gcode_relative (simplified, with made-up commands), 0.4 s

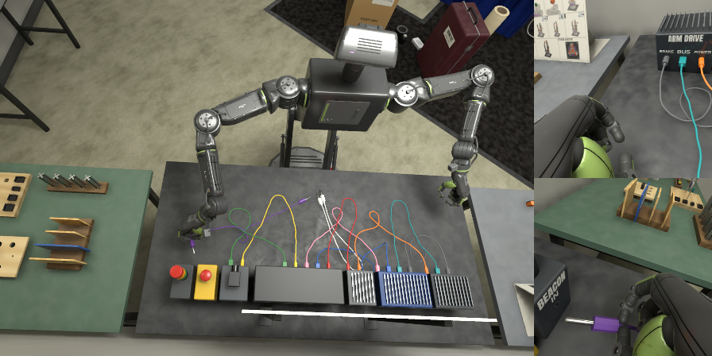R 544 -564 69, 39 -1 -92, -6 -100 -2, 0, tips 16 38 106, 22 52 108, 6 45 63, -10 43 56, -22 41 51. L 367 451 117, 24 -30 -92, -78 -63 0, 5, tips 18 -32 107, 18 -61 108, 7 -44 74, -10 -40 66, -22 -39 60. Base. Camera 790 -334 1258, -40 5 -92, -1 100 6

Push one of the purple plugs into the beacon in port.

T1 G91 G1 X13.0 Y-5.9 Z-15.1 A0.2 B0.0 C-0.9 S0.6
T1 M100 (index) 0.2 1.1 0.8
T2 G91 G1 X0.4 Y0.1 Z-0.2 A0.0 B0.0 C0.0 S5.3
